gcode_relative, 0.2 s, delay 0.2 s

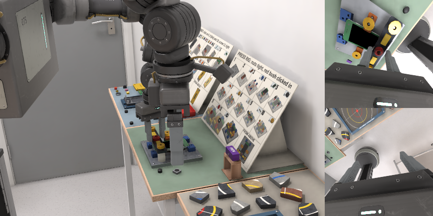R 487 -385 342, 0 0 -100, 0 -100 0, 110. L 413 192 68, 0 0 -100, -86 -50 0, 36. Base. Camera 495 -1078 699, -4 92 -39, 100 2 -5

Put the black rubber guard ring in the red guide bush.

T2 G91 G1 X0.8 Y-0.5 Z2.5 A-0.1 B-0.1 C0.3 S30.1
